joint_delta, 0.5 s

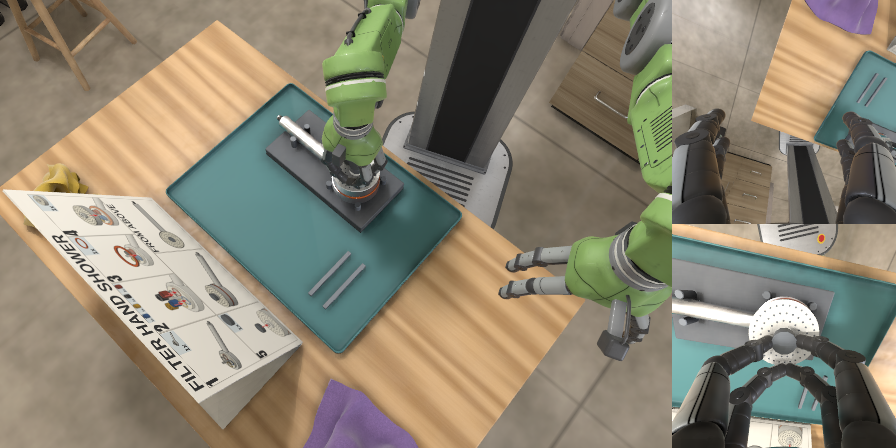R joints -6 -17 61 71 113 156 38, 466 -157 106, 0 0 -100, 16 99 0, 20, tips 18 -17 146, 18 19 146, -18 7 144, -18 -3 144. L joints -1 37 63 18 110 159 -159, 632 188 294, 0 0 -100, 0 -100 0, 126, tips 18 74 147, 18 -74 147, -18 -74 147, -18 74 147. Torso joints 788. Base. Camera 869 -19 887, -35 -15 -92, -37 93 -1

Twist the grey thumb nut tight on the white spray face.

R508518455544453551687485t500526487i500464480m500471481r500529480 L500501498500500500500500 B500500500
